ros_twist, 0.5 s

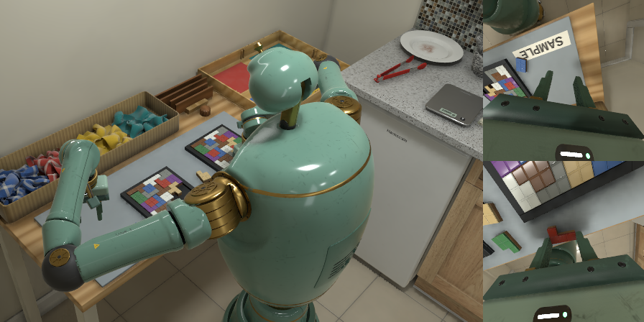R 326 -202 40, 0 1 -100, -17 -99 -1, 47. L 411 338 162, 0 0 -100, 53 85 0, 41. Base. Camera -439 812 1215, 46 -59 -67, -73 -67 9

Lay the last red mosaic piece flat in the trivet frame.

right_twist: {linear: {x: 0.021, y: 0.066, z: 0.052}, angular: {x: 0.00, y: 0.00, z: 0.05}}
right_gripper: {position: 0.044}
left_twist: {linear: {x: 0.000, y: 0.000, z: 0.000}, angular: {x: 0.00, y: 0.00, z: 0.00}}
left_gripper: {position: 0.041}
cmd_vel: {linear: {x: 0.000, y: 0.000}, angular: {z: 0.000}}
